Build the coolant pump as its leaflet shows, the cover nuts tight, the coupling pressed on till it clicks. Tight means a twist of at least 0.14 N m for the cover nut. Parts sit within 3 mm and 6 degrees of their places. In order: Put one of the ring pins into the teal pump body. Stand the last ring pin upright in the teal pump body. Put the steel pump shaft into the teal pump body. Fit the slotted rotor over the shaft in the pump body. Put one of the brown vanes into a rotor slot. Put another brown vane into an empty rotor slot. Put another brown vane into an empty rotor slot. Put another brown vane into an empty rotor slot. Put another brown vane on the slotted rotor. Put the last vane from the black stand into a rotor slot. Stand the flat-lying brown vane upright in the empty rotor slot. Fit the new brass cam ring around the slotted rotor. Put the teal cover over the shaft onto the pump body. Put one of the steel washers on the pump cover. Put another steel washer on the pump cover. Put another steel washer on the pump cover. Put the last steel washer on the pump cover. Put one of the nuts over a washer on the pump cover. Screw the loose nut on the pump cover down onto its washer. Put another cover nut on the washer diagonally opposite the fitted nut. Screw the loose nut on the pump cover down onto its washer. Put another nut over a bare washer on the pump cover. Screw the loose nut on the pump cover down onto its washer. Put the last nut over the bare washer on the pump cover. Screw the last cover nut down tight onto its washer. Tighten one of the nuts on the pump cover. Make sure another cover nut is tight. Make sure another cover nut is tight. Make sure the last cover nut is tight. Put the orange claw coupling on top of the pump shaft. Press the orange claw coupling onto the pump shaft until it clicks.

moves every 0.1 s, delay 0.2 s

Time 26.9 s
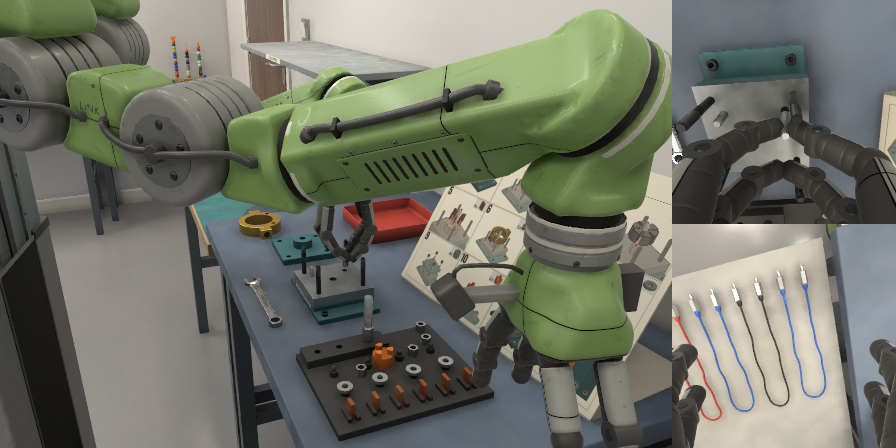C523 R537579336500600500486500599126t518426647i518574647m482574647r482426647e469530371 L503603467504599487597500525002t518509646i518492646m482495645r482505645e427561488

L498503500
L499504501
L499504501
L499504501
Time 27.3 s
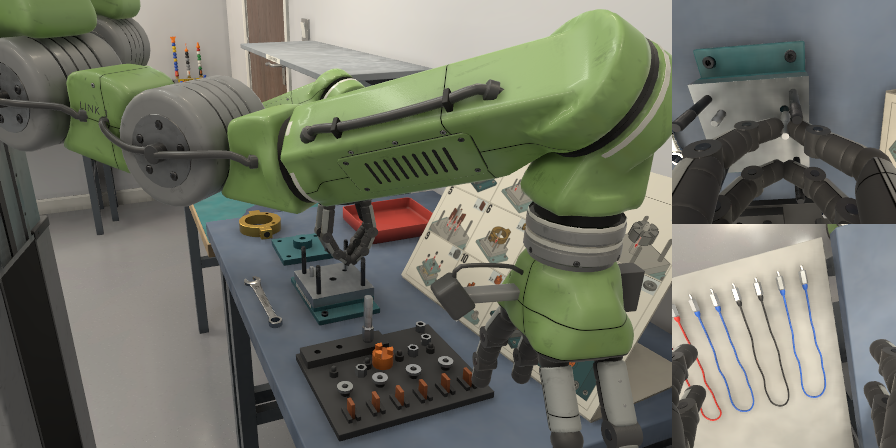C523 R537579336500600500486500599126t518426647i518574647m482574647r482426647e469530371 L503604467504599486597500525002t518509646i518492646m482495645r482505645e427561488

L499506501
L498508501
L498509501
L500506500t500488494
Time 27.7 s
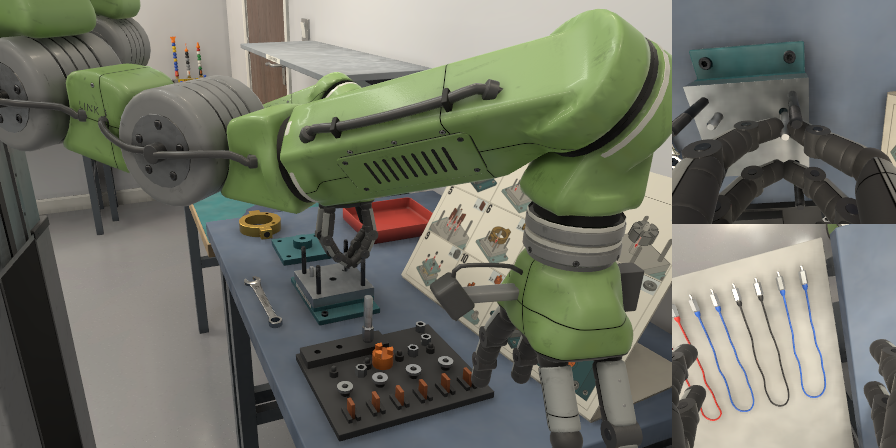C523 R537579336500600500486500599126t518426647i518574647m482574647r482426647e469530371 L504605467504599486597499525000t518507645i518494645m482495645r482505645e427561488

hold
Lt500500502i500500502m500501501r500499501
L498499501
Lt500499502
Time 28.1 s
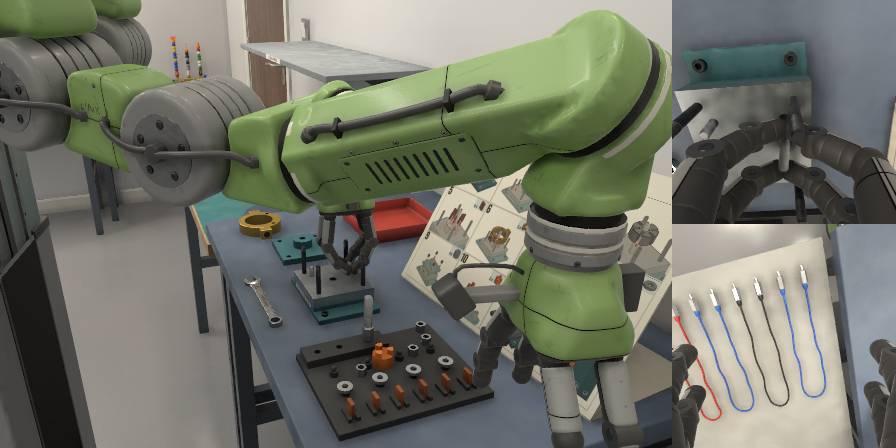C523 R537579336500600500486500599126t518426647i518574647m482574647r482426647e469530371 L504608467504599486597500525000t518506644i518496644m482495645r482505645e426562488

Lt500498499i500504499m500503499r500497499
Lt500491496i500514494m500513494r500487494
Lt500485491i500523487m500522488r500479488
L499500501501500500500t500483491i500525485m500524486r500476486
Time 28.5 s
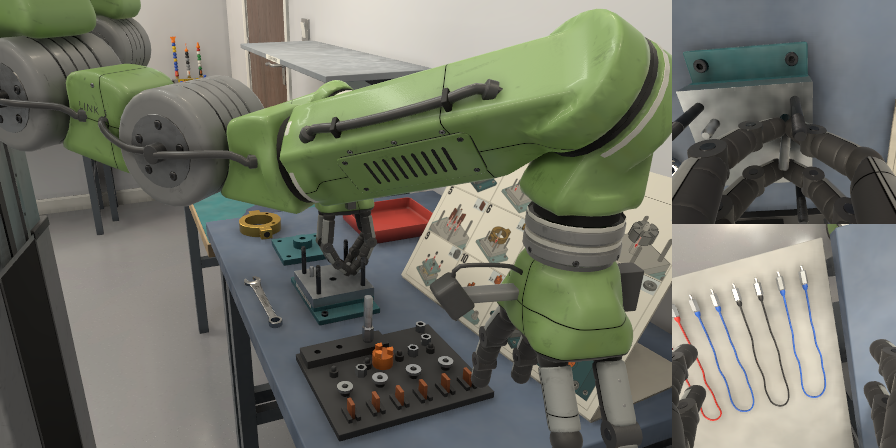C523 R537579336500600500486500599126t518426647i518574647m482574647r482426647e469530371 L503608467504599486597499525000t518507647i518494647m482495646r482505646e426562488

L499500501503500501500i500524486
L499500501504500501500
L499499501504500501500r500477487
L499499501504500501500
